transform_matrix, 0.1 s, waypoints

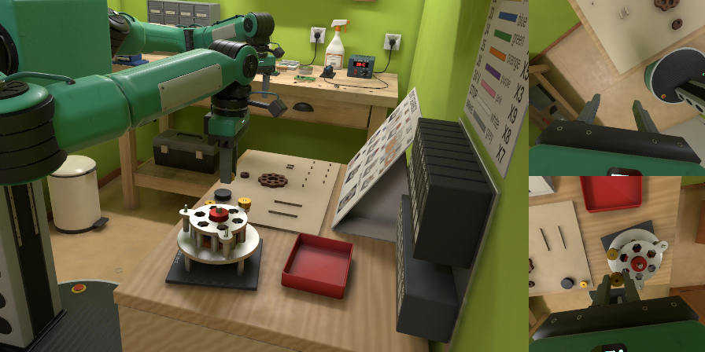R 557 -150 168, 0 0 -100, 0 -100 0, 23. L 470 429 184, 0 0 -100, -70 -71 0, 60. Camera 766 -878 503, -17 90 -41, 98 21 6
right matrix: 1.000 0.005 -0.001 0.557 0.005 -1.000 0.002 -0.150 -0.001 -0.002 -1.000 0.168; gripper: 0.023
left matrix: 0.709 -0.705 -0.003 0.470 -0.705 -0.709 0.000 0.429 -0.002 0.002 -1.000 0.184; gripper: 0.060

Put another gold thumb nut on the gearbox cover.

right matrix: 1.000 0.004 -0.002 0.577 0.004 -1.000 0.006 -0.222 -0.002 -0.006 -1.000 0.170; gripper: 0.019
left matrix: 0.702 -0.713 -0.001 0.470 -0.713 -0.702 0.004 0.429 -0.003 -0.002 -1.000 0.184
